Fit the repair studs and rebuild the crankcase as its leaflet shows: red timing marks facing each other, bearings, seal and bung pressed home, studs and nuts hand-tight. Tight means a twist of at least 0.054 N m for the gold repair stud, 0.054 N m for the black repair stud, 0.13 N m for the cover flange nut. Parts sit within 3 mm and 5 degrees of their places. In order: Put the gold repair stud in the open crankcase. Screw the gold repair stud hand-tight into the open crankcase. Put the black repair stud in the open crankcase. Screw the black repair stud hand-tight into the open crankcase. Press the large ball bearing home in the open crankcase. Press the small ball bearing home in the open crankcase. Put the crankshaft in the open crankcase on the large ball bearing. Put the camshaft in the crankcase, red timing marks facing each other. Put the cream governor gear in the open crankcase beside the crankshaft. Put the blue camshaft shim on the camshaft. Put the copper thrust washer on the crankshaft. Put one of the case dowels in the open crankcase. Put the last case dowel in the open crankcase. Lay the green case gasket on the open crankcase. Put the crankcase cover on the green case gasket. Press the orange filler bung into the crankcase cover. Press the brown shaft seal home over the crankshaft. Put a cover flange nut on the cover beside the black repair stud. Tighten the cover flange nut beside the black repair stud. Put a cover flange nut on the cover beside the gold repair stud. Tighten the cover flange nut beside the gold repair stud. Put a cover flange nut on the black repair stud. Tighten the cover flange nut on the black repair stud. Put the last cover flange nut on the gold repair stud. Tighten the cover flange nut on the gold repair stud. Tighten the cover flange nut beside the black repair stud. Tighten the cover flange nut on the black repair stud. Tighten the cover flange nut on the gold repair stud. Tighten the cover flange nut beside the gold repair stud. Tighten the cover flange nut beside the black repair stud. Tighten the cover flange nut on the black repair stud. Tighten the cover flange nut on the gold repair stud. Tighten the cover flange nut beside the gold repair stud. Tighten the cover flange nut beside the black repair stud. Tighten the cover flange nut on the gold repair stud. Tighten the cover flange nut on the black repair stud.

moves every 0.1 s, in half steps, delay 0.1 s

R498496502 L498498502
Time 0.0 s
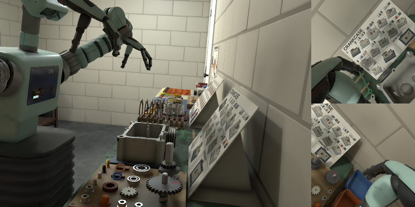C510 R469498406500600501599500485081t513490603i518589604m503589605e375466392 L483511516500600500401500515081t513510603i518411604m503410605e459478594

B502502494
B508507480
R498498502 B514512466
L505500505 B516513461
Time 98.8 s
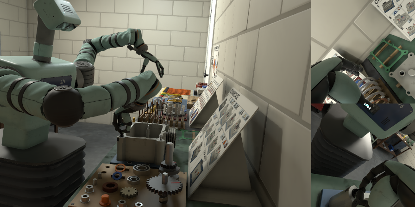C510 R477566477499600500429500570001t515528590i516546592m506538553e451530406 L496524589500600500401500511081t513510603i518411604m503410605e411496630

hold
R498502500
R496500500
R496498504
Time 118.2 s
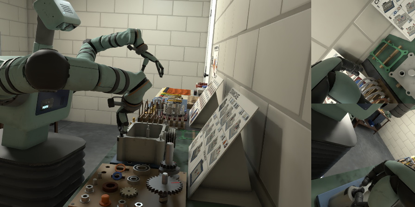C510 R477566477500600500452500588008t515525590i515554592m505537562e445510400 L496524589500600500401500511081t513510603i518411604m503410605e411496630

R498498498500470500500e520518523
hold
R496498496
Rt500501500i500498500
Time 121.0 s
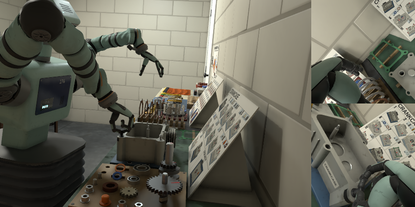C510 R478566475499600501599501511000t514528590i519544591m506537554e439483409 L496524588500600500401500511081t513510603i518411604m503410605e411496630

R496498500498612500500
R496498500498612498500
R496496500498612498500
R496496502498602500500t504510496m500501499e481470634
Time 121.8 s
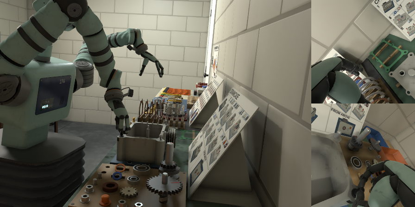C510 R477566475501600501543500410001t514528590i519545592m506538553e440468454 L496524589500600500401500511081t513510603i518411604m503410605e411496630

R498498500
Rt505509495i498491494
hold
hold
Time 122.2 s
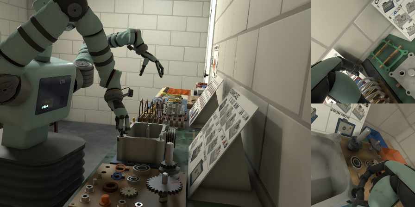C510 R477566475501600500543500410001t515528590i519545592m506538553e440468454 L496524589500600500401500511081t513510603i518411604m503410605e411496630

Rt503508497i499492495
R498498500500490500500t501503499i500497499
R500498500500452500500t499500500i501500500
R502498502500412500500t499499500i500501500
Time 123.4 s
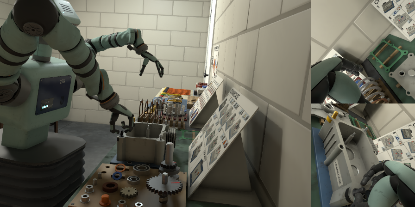C510 R478567476499600499584501554010t515524590i517554592m506537559e436480408 L496524588500600500401500511081t513510603i518411604m503410605e411496630

R496498502502456500500i498500500
R498498502502460500500
R502496500500462500500e504508496
R500498500500452500500e514580435
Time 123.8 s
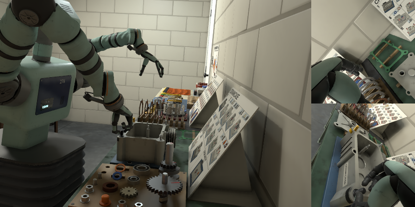C510 R478566477500600500562500579008t515525590i515554592m506537562e433475411 L496524589500600500401500511081t513510603i518411604m503410605e411496630

R496500498500430500500
R496498496500414500500
R496498498500402502500m500500501
R494498502502392502500e549582515
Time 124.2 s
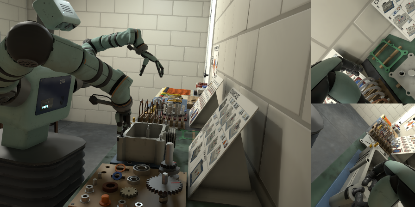C510 R478567476500600499511502599008t515525590i515554592m506537562e437496397 L496524588500600500401500511081t513510603i518411604m503410605e411496630

R492496505502386502500e557570538
R492496503500392500500e556556550
R496498498500430500500e537530540
hold
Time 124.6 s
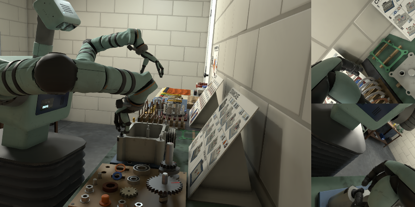C510 R477566477499600500438500578008t515525590i515554592m506536563e448512403 L496524589500600500401500511081t513510603i518411604m503410605e411496630

R496500496498494500500
hold
R498498498
Rt500501500i500497500
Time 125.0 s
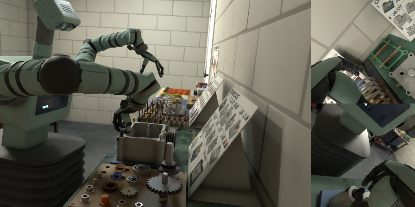C510 R477566477499600500433500574008t515525590i515554592m506536563e450513406 L496524589500600500401500511081t513510603i518411604m503410605e411496630

Rt500504500i501495500
Ri501495500
Ri501495500
Rt500498500i500495500
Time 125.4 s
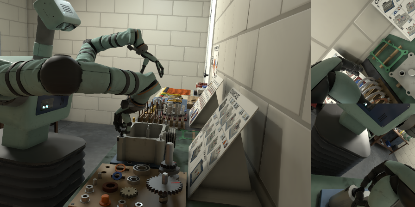C510 R477566477499600499433500574003t515527591i515549592m506537563e450513406 L496524589500600500401500511081t513510603i518411604m503410605e411496630

Ri500495500
hold
Rt501503499i501497498m500500499
Rt501508497i501495496m500500497
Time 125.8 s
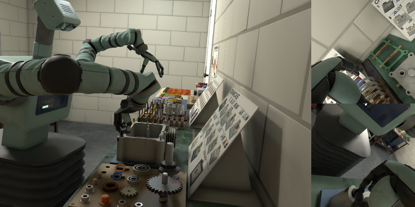C510 R477566477499600499433500574003t515525591i516545592m506537562e450512406 L496524589500600500401500511081t513510603i518411604m503410605e411496630

Rt501510495i502492494
R498498498500506498500t501509496m500500497
R498498498500544498500t501509497i502491495m500500497e480514469
R500498496500588500500
R500496494500606500500t501509496m500500497
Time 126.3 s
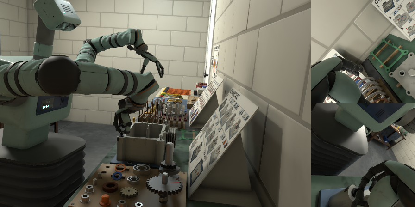C510 R477567477500600499445501583001t515528590i517545591m506537559e448514403 L496524589500600500401500511081t513510603i518411604m503410605e411496630

R500498494500610498500
R500498496502604498500e454432475
R498498496502594498500m500500498
R498498496502588500500
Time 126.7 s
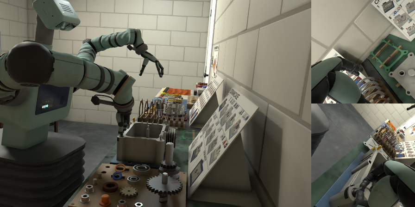C510 R478567477499600499522501598000t515528590i516545592m506537556e437504394 L496524589500600500401500511081t513510603i518411604m503410605e411496630

R496498496502584500500
R496498496500584500500m500501498
R496498496500592500500
R496498498500604498500
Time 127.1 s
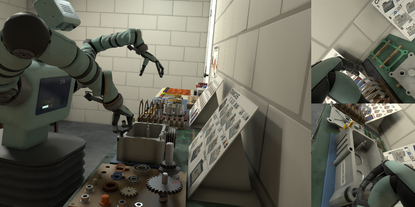C510 R478567476498600500577501564000t514528590i516545592m506537554e435492398 L496524589500600500401500511081t513510603i518411604m503410605e411496630

R494498498500610498500
R494498500500612498500
R494498500498612498500e526426643
R494498500498612498500
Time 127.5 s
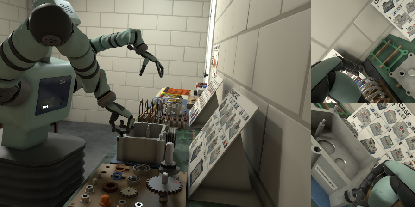C510 R478567475499600502599501487001t514528590i516545592m506538553e443483415 L496524588500600500401500511081t513510603i518411604m503410605e411496630

R494498500496612500500
R494498500496612500500e475446662
R496496500498578498500e463454635
R498494502500532496500
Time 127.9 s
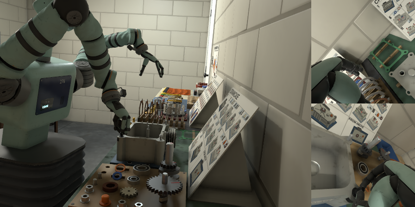C510 R477567475499600501556501417001t514528590i516545591m506538553e442470447 L496524589500600500401500511081t513510603i518411604m503410605e411496630

R500496500500508498500
hold
Rt502507497
R500498500500498500500t501504499i501496498
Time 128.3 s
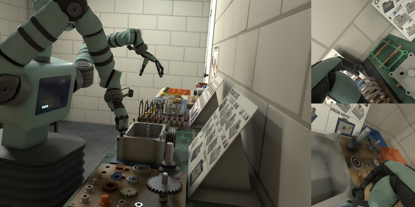C510 R477567475501600501543500410001t514528590i516545592m506538553e440467455 L496524588500600500401500511081t513510603i518411604m503410605e411496630

R500498500500494502500t501500500i500501500
R500498500500464502500t500499500
R502498498500422500500t500498500i499502500
R500496498500398500500t500498500i500502500
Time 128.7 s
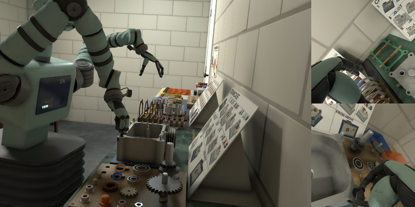C510 R477567475500600501554500416002t514527590i516547592m506538553e440467452 L496524589500600500401500511081t513510603i518411604m503410605e411496630

R498496498500392500500t500496500i500504500
R500498500502388500500t500495500i499507499m500499504
R500498500502388500500t500498500i499505499m500498506
R498498500502390498500t501501500m500499507
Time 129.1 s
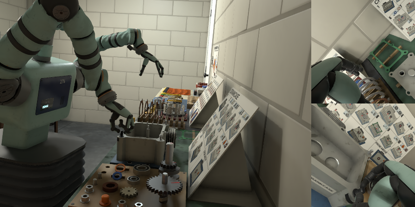C510 R478567476499600500598501481008t514523590i515551592m506537554e440472427 L496524589500600500401500511081t513510603i518411604m503410605e411496630

R498498500502390500500t501503500m499500505
R498496500502408500500m499501504e475516450
R500496500502434498500
R498498502502450500500e492470523
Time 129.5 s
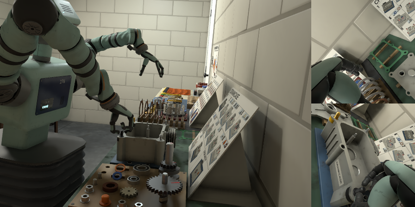C510 R478567476499600500583501556008t514525590i515554592m505536561e435479408 L496524588500600500401500511081t513510603i518411604m503410605e411496630

R496500506502454502500e494428589
R502496504502456498500e492410641
R504492500502448496500e500446614
R496494500500430500500e516492555
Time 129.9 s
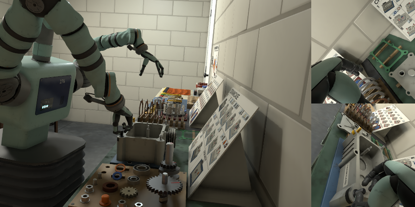C510 R478567477500600500557500583008t515525590i515554592m505537562e433467424 L496524589500600500401500511081t513510603i518411604m503410605e411496630

R492498499498418504500e529520512
R494502498498406504500e541544483
R494500500500394502500e550564467
R494498500500390500500e554574468
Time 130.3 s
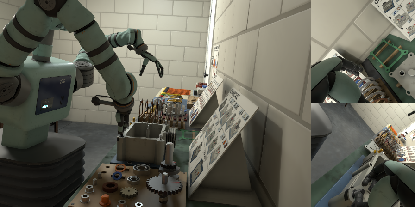C510 R477567477500600500498500600008t515525590i515554592m505537562e438469429 L496524589500600500401500511081t513510603i518411604m503410605e411496630

R498498498500398500500e550564495
R498498498500438500500
R498498502500478500500
hold
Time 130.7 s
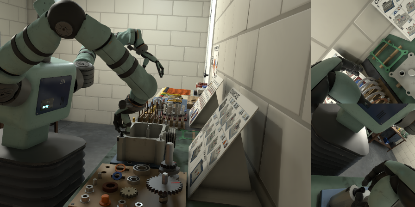C510 R477567477500600499435500576008t515525590i515554592m505537562e447480426 L496524589500600500401500511081t513510603i518411604m503410605e411496630

hold
hold
hold
Rt500504500i501495500
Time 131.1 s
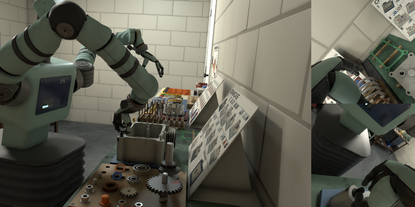C510 R477567477500600499433500574008t515525590i515554592m505537562e447481427 L496524589500600500401500511081t513510603i518411604m503410605e411496630

hold
Ri501495500
Rt500497500i500495500
Rt500497500i500495500
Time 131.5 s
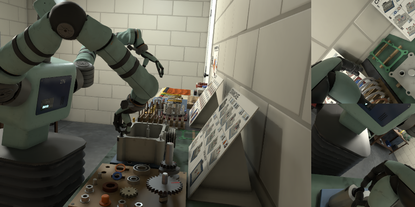C510 R477567477500600499433500574004t515527591i516550592m505537562e447481426 L496524589500600500401500511081t513510603i518411604m503410605e411496630

Ri500495500
Ri501495500
Rt500503499i500498498
Rt501506497i501496496m500500498
Rt501509496i501493494m500500497
Rt501508496
